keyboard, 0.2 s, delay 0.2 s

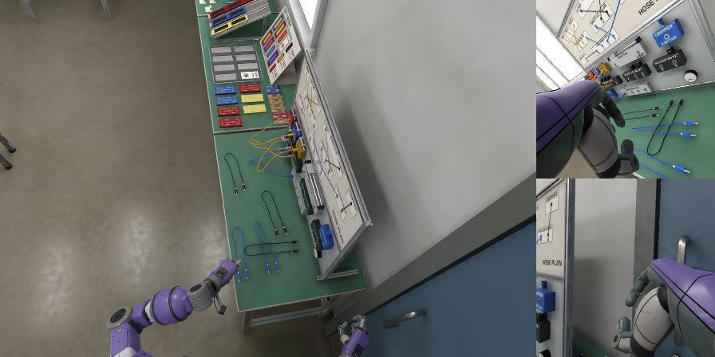R 392 1268 212, 4 62 79, 72 -57 41, 9, tips 18 30 106, 18 64 108, 6 44 74, -10 40 66. L -20 1337 390, 19 94 29, -52 35 -78, 11, tips 17 -29 107, 18 -65 108, 7 -44 74, -10 -41 66. Base. Camera 1576, 7 85 52, 100 -8 0

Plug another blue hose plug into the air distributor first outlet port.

R> x1 B 3 -4 1.6
